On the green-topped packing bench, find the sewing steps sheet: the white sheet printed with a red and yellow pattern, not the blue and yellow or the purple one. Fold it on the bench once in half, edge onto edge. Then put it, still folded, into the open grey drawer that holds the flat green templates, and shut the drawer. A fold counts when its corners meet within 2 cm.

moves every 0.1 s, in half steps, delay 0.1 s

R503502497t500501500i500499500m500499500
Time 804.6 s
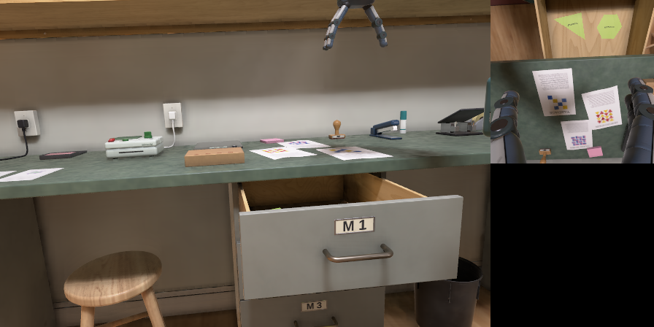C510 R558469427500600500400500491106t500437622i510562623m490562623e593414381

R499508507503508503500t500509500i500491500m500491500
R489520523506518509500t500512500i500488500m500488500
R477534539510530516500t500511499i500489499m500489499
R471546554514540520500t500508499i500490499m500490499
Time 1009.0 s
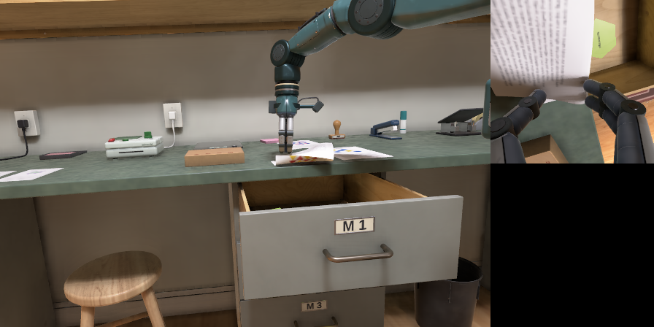C510 R520528440493599487487486402039t500466622i510518623m490520623e562461406

hold
hold
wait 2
R504500496
R506500494
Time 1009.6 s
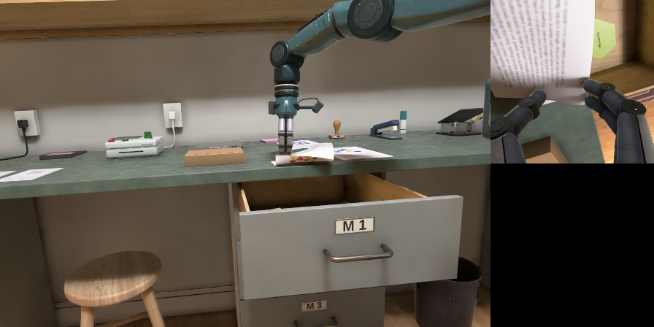C510 R520528440494599487487486402039t500466622i510518623m490520623e562463406

hold
hold
hold
R503504497499500501500
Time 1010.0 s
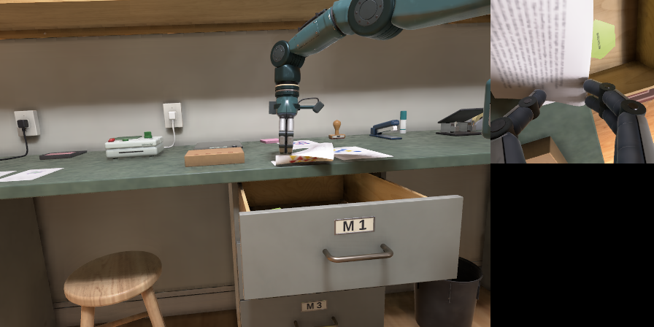C510 R520528440494599487487486402039t500466622i510518623m490520623e562462406

R501508496497500500500
R503508494497498500500
R503508492497496500500
R504506490497494500500
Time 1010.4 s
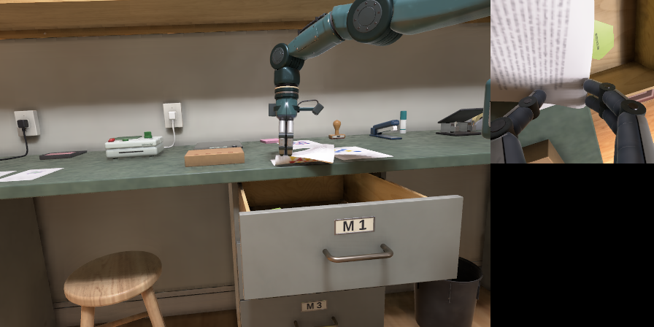C510 R520529440494599485488484402039t500466622i510518623m490520623e562464406

R503506489496494501500
R503506489496494501500
R503506489497492500500
R504506487500492500500
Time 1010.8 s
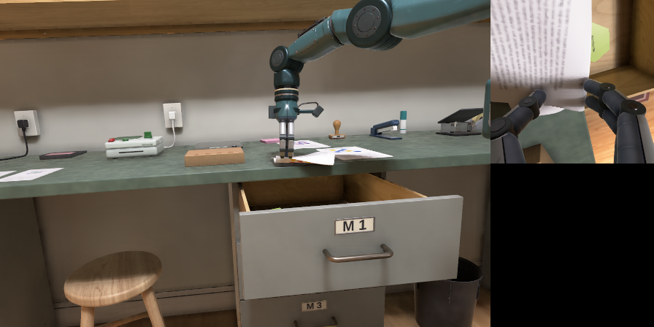C510 R520530438494598481493481402039t500466622i510518623m490520623e561467406

R503506489500492500500
R503506489501492501500
R501506487503492500500
hold
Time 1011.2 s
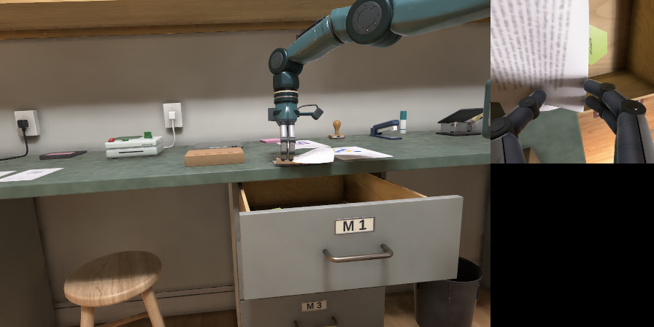C510 R519532436495598482499482402039t500466622i510518623m490520623e561465405

R504502496500498500500
hold
R503500497
hold
